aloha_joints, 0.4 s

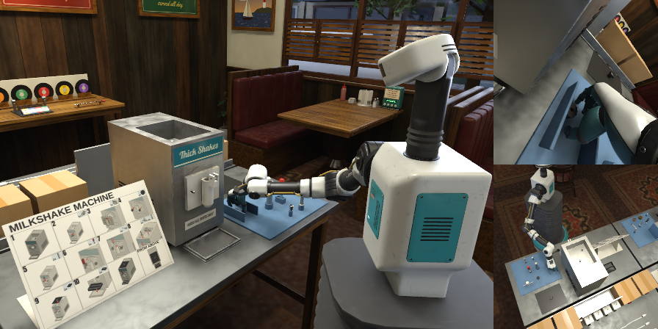R joints 2 53 79 27 -55 39, 414 -647 15, -6 -7 -100, 76 -64 0, 34, tips 15 15 124, 15 84 125, 6 43 74, -10 40 66, -22 39 59. Torso joints 336. Base. Camera 346 708 759, 2 -93 -36, -100 -4 3
[0.041, 0.932, 1.372, 0.465, -0.964, 0.685, 0.35, 0.015, 0.015, 0.124, 0.015, 0.084, 0.125, 0.006, 0.043, 0.074, -0.010, 0.040, 0.066, -0.022, 0.039, 0.059, 0.336, 0.000, 0.000, 0.000]

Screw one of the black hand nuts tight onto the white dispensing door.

[0.032, 0.954, 1.396, 0.518, -0.961, 0.705, 0.32, 0.015, 0.016, 0.124, 0.015, 0.079, 0.125, 0.006, 0.043, 0.074, -0.010, 0.040, 0.066, -0.021, 0.039, 0.059, 0.336, 0.000, 0.000, 0.000]
